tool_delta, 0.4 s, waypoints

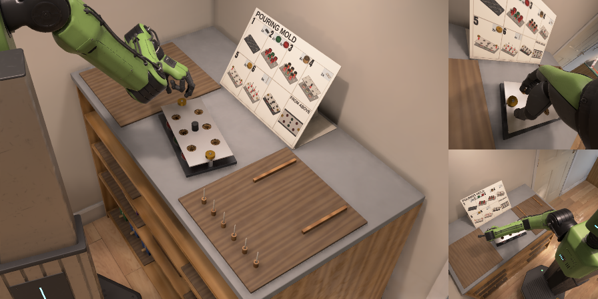R -138 1013 1326, 2 100 -1, 98 -2 -20, 44, tips 15 17 124, 24 76 126, 6 77 125, -10 40 66. Base. Camera 1120, 1 69 72, 100 -1 0

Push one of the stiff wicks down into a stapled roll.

R452459499505499423501t500499500i500500500m500501500r500500500
